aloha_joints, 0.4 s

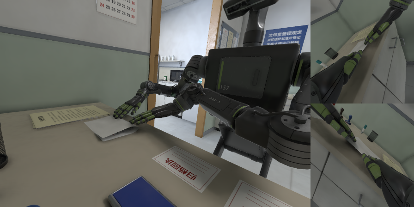R joints -48 38 48 130 74 -54 -16, 295 -407 796, 21 10 -97, 96 18 22, 29, tips 56 104 75, 26 143 98, 4 152 104, -18 145 98, -40 123 85. L joints 63 -4 -91 109 19 -78 70, 315 -221 815, 13 -19 -97, -70 68 -22, 29, tips 56 -104 75, 27 -144 97, 5 -151 104, -18 -145 98, -40 -124 84. Torso joints 328. Camera 700 153 1055, -69 -69 -23, -71 70 6
[1.093, -0.078, -1.591, 1.910, 0.334, -1.361, 1.217, 0.30, 0.056, -0.104, 0.075, 0.027, -0.144, 0.097, 0.005, -0.151, 0.104, -0.018, -0.145, 0.098, -0.040, -0.124, 0.084, -0.846, 0.672, 0.845, 2.277, 1.290, -0.935, -0.284, 0.30, 0.056, 0.104, 0.075, 0.026, 0.143, 0.098, 0.004, 0.152, 0.104, -0.018, 0.145, 0.098, -0.040, 0.123, 0.085, 0.328]

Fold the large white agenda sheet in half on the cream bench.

[1.255, -0.069, -1.519, 2.041, 0.505, -1.476, 1.273, 0.31, 0.056, -0.104, 0.075, 0.027, -0.143, 0.097, 0.004, -0.153, 0.102, -0.017, -0.145, 0.098, -0.040, -0.125, 0.084, -0.833, 0.718, 0.999, 2.336, 1.367, -1.066, -0.197, 0.31, 0.056, 0.104, 0.075, 0.026, 0.144, 0.097, 0.004, 0.153, 0.103, -0.018, 0.144, 0.098, -0.040, 0.122, 0.086, 0.329]
